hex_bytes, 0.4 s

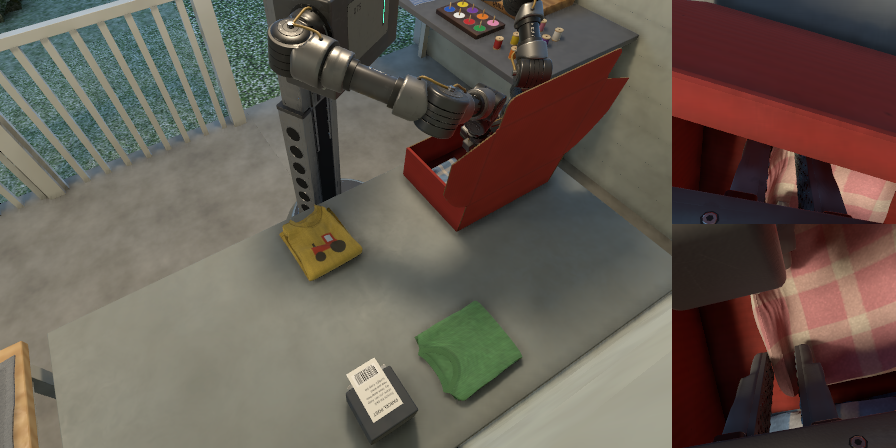R 419 957 944, 19 95 25, 51 12 -85, 18. L 486 957 984, -15 99 6, 51 13 -85, 19. Base. Camera 1777, -4 82 58, 100 5 0

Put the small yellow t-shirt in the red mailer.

81777A7CA8A980E83CB747FA77D7BE8D47F67ECB7E800800800
